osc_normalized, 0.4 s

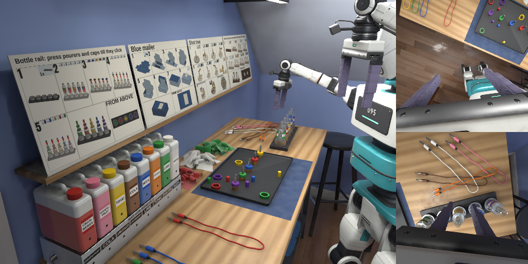R 252 -725 1068, 6 -7 -100, -78 -62 0, 52. L 329 172 1338, 0 0 -100, 0 -100 0, 128. Base. Camera 839 1024 1548, -5 -94 -34, -100 5 0

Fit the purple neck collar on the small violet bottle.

[-0.003, -0.006, 0.000, 0.000, 0.000, 0.000, 0.18, 0.000, 0.000, 0.000, 0.000, 0.000, 0.000, -1.00, 0.130, 0.004, 0.109]
